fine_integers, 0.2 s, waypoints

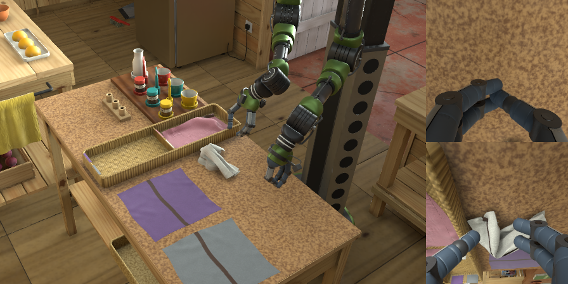R 396 144 97, 43 21 -88, -42 91 1, 39, tips 0 -29 146, 12 27 147, -12 27 147. L 347 428 76, 0 0 -100, 94 33 0, 0, tips 0 0 143, 12 -2 145, -12 -3 145. Base. Camera 904 1535 1183, -23 -75 -61, -96 26 3
39621,14437,9708,-5666,25893,1544,3912,0,-2890,14552,1152,2732,14669,-1152,2733,14677,34661,42797,7575,18115,25647,41,0,0,40,14260,1151,-246,14536,-1151,-254,14518,0,0,0

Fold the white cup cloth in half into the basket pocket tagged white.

41065,14904,8851,-5694,25299,1322,3735,0,-2791,14552,1151,2632,14669,-1151,2633,14677,34675,42812,7546,18115,25647,37,0,0,-1454,13375,1152,1125,13841,-1151,1105,13792,-3,-4,-2
